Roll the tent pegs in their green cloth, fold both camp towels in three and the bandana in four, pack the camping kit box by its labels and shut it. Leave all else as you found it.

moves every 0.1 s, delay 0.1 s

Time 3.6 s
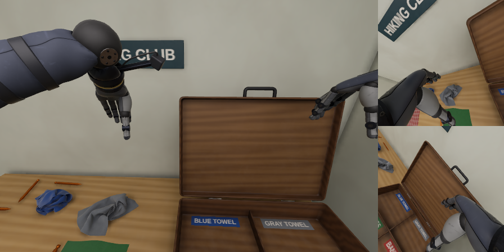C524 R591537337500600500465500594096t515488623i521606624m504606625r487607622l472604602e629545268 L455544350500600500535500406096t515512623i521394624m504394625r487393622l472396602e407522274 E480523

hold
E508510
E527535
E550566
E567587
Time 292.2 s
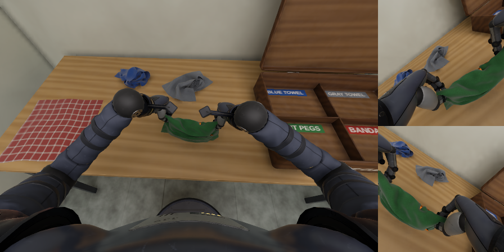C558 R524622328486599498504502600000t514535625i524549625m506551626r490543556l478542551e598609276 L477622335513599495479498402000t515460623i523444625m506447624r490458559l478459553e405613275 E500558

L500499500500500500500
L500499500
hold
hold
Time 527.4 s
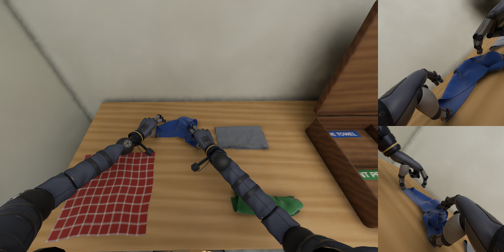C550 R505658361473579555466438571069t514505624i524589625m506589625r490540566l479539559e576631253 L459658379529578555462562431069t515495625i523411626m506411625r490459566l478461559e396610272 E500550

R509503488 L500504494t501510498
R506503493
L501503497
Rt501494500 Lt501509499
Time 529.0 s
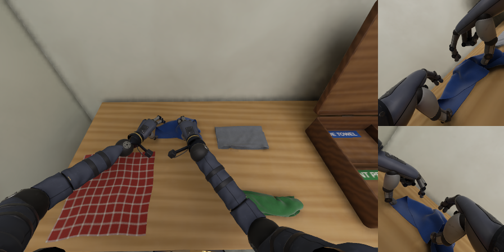C550 R488653372483581557477441578060t515509624i524584625m506584625r490540566l479539559e550631261 L459659377529579554462562431070t515496623i523411626m506411625r490459566l478461559e395609272 E500550

R498512504e497498505
R499512504e498498505
R498512505e497498505
R497512504e498499504
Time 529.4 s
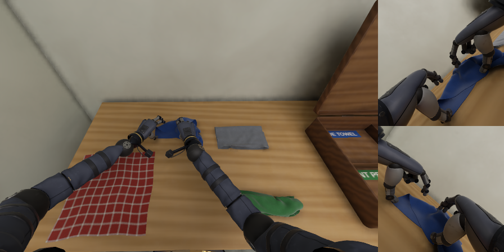C550 R487658374484581557478441578060t515509624i524584625m506584625r490540566l479539559e548630263 L459659377529579554462562431070t515496623i523411626m506411625r490459566l478461559e394609272 E500550

R498508494e504501499 Lt500504500
R500504484e512504492
R502503479 L501502498t500503500
R501502478499500500500t501496500
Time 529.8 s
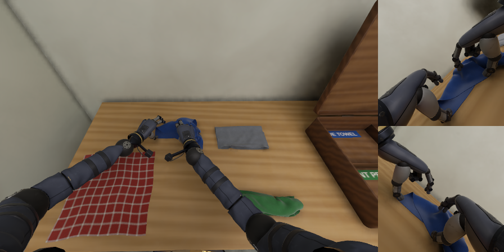C550 R487660369484580557478441577056t515513624i524584625m506584625r490540566l479539559e551631260 L459659377529579554462562431069t515496623i523411626m506411625r490459566l478461559e394609272 E500550

R500502477t501495500
R501502477t501494500
R501502478
R501503478t500493500 L501502499t500503500
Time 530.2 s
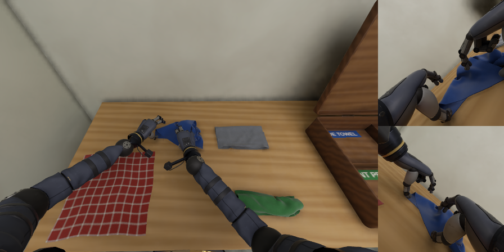C550 R487659359483581557478441578058t515512624i524584625m506584625r490540566l479539559e553634252 L459659377529579554462562431069t515495623i523411626m506411625r490459566l478461559e394609272 E500550

R501503478 Lt501502500
R502503478 L501502499
R502503486t500492500
Rt500492501
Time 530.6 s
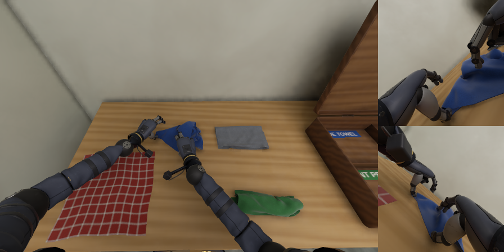C550 R487659351483581557478441578058t515511624i524584625m506584625r490540566l479539559e555635245 L459659377529579554462562431068t515495623i523411626m506411625r490459566l478461559e394609272 E500550

R500503499t500492501 Lt500502500
Rt500491500
Rt500497500i500497500m500497500 L500500499t500497501i500501500m500503500
R501505502495502499500t500501500i500498500m500498500e501499508 L495490498t500495502i500509500m500505500
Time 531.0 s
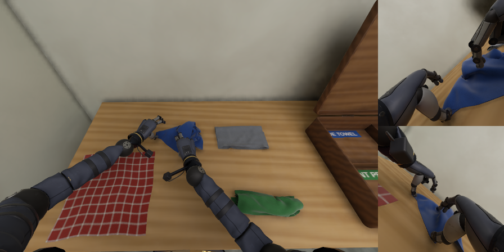C550 R487659351484581557478441578057t515512625i524583625m506584625r490540566l479539559e554635245 L459659377529579554462562431067t515494623i523412626m506412625r490459566l478461559e394609272 E500550

R501505504489505497500i500498500m500498500e499498515 L488478498t500495501
R501506505487506496500t500502500i500498500m500498500 L482472498t500495501i500503500m500505500
R500505505486506497500t500498499i500499500m500499500 L482473496499500499500t500496500i500502500m500505500
R501505504486506498500e493495519 L482476492495497499500t499500500i500501500m501500500
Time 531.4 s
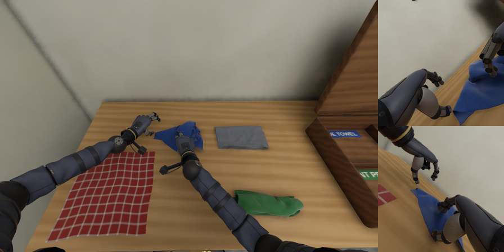C550 R488661352491590542482457589050t515516624i524581625m506581625r490540566l479539559e552634251 L453648375530579554462562431054t515488625i523419626m506418625r490459566l478461559e384597274 E500550

R502505504487507498500t500495500e497494523 L480480487491492498500t500496499i500504499m500502499r500500499
R502505503487507499500e498494524 L477483485489490498500t500499500i500501500m500501500r500500501
R502505502487507499500t500494501e497493523 L478486484488490498500t500494500i500502500m500505500r500500499
R501505502489506499500t500493501e497493520 L481487487489491499500t500500501i500499500m500501500r500500501
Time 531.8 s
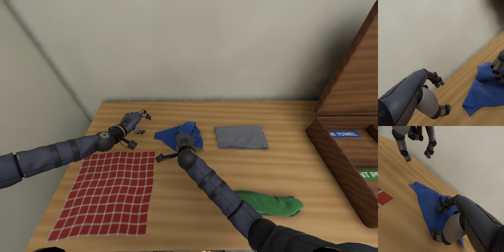C550 R488663353496597524491475597050t515516624i524581625m506581625r490540566l479539559e551631262 L443640369525585546474551418049t515485624i523421626m506420625r490460566l478461559e374578275 E500550

R501505502491505499500t500492500e498494516 L485490489491493499500t500501500e491467502
R502505501492504499500t500492500e498495514 L488491490493495499500t500502500m500499500e495462508
R502505501492504499500e498495513 L489490491493495499500e499454513
R502505501492504499500e498494513 L488491491492494499500e504450516
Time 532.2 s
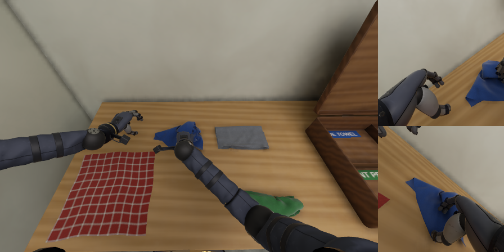C550 R489663354499599512498488599054t515512624i524581625m506581625r490540566l479539559e550628269 L437636363523590538483542411050t515486625i523421625m506420625r490460566l478461559e372561277 E500550

R502505501493504499500e498493513 L487491492492494499500e508449516
R501505501494504499500e499494512 L487492492494494499500e511454514
R501504500496503500500t499496501 L491495495496496500500e508473508
Le504490504
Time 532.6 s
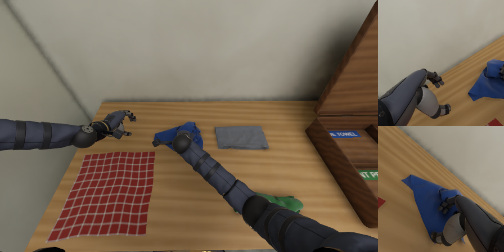C550 R489664354500600503504497600056t515510624i524581625m506581625r490540566l479539559e548626274 L432632360522592532492534407050t515486625i523421625m506420625r490460566l478461559e374544282 E500550

hold
Rt500499500i500499500
R501503499t501507499i500497500m500497500r500500499l500500499 L501500501
R501503500t501513499i499494500m500495500r500500497l500500497
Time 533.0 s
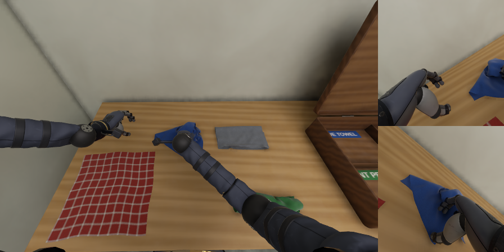C550 R489665354500600502504498600055t515510625i524580625m506581625r490540566l479539559e549626274 L432633360521593531491534406050t515486625i523421625m506420625r490460566l478461559e375544283 E500550

R501503502t501514499i499494500m500494499e505499505
Rt501514499i500493500m500493499r500500497l501500497e507497508
R501502502t501511498i500493499m500493499r500500497
R501502502t501509498i500493499m500493499l501501498
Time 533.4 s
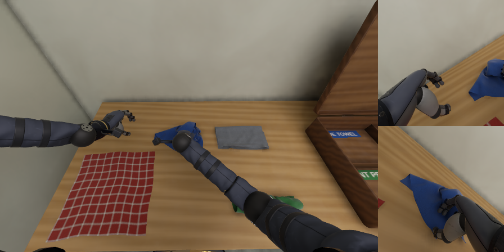C550 R490665354500600502504498600031t516525623i523571625m506572624r490540562l479540556e550625276 L432633360521593531491534406050t515486625i523421625m506420625r490460566l478461559e375543283 E500550

Rt500507499i500494499m500494499r500500497l500500498
Rt500502500i500497500m500497500l500500498
Rt500498501m500499501r500501497l500500498
Rt500499501i500499500m500499501r500501499l500501499
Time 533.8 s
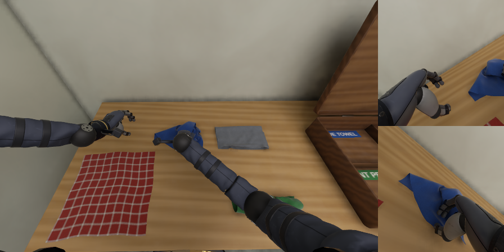C550 R490665355500600503504497600021t516530622i523566624m506567624r490540558l479540553e550625276 L432633360521593531491534406050t515486625i523421625m506420625r490460566l478461559e375543283 E500550

R500501501t500504500i500497500m500497500r500502499l500501499
R499501502t500506499i500495499m500495499l500501499
R499501502t500507499m500495499r500501499
R500501502t500506499i500496499m500496499r500501498l500501499
Ri500497500m500497500
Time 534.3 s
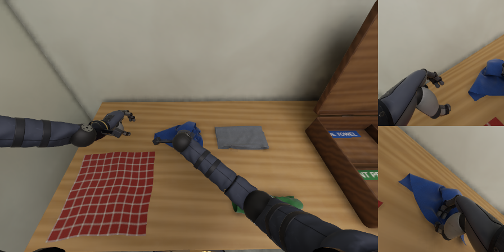C550 R489665355500600503504497600010t516536622i523561624m506562623r490542557l478541552e550624276 L432633360521593531491534406050t515486625i523421625m506420625r490460566l478461559e375543282 E500550

Rt500501500r499501499
Rt500498501
Rt500496502i500500501m500500501
Rt499496502i500501501m500501501r500500502l501499501
Rt499496501r500499503l501499502
R500501500t500501500i500498500m500498500r500499503l501499503
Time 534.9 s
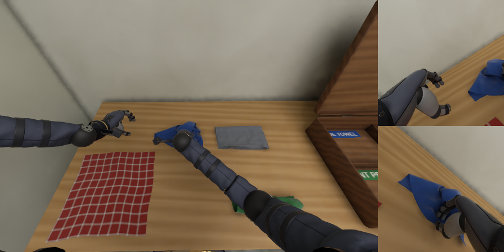C550 R489665356500600503504497600008t516537623i523559625m506560624r490542557l478541552e550624276 L432633360521593531491534406050t515486625i523421625m506420625r490460566l478461559e375543282 E500550

R500501501t500505499i500496499m500496499l500499501
R500501502t501507498i499495499m500495499r500501499l500500499
R501501502t501507498i499496499m500496499r500501498
R501500502i500497499m500497499r500501497l500501498
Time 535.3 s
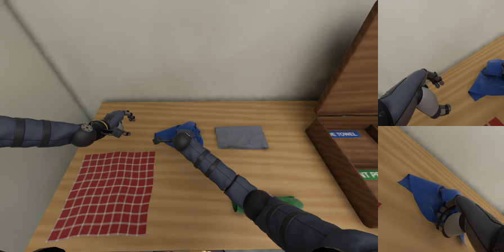C550 R489665356500600503504497600000t516541622i523555624m506556624r490542559l478541553e550624277 L432633360521593531491534406050t515486625i523421625m506420625r490460566l478461559e375543283 E500550

Rt500504499
Ri500497500
Rt500503499
Rt500502500i499498500m500499500
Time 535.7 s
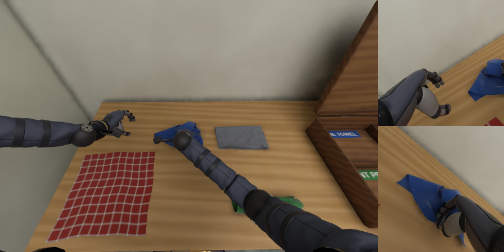C550 R490665356500600503504497600000t516541622i523554624m506554623r490543556l478541551e550624277 L432633360521593531491534406050t515486625i523421625m506420625r490460566l478461559e375543283 E500550

Rt500504499i499497499m500498500
Rt501506499i499496499
Rt501506498m499497499
Rt501507498i500495499
R500501500m500496499
Ri499495498
Rt501508497i499495498
R500498500
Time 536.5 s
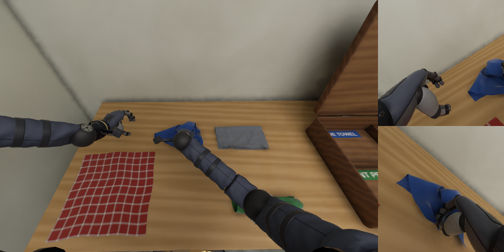C550 R490665357500600503504497600000t516541623i523553625m506553624r490543556l478541551e550624277 L432633360521593531491534406050t515486625i523421625m506420625r490460566l478461559e375543283 E500550

R501490500
R501483500e504497506
R502481500
R502481500
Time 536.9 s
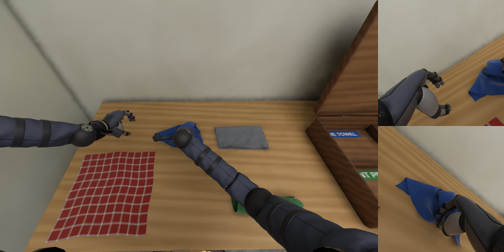C550 R490659356500600503504497600000t516541623i524553625m506553624r490543556l478541551e551623279 L432633360521593531491534406050t515486625i523421625m506420625r490460566l478461559e375543282 E500550

R502481500
R502484500
R501491500
hold
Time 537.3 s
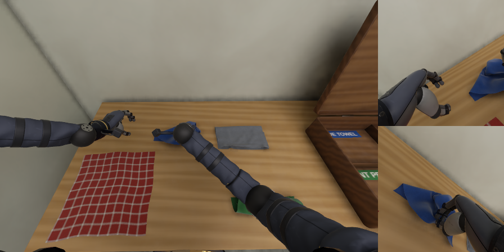C550 R491652356500600503504497600000t516542623i524553625m506553624r490543556l478541551e552622280 L432633360521593531491534406050t515486625i523421625m506420625r490460566l478461559e375543282 E500550

hold
hold
R504486501503496500500
R508471502506493500500
R510466503508492501500
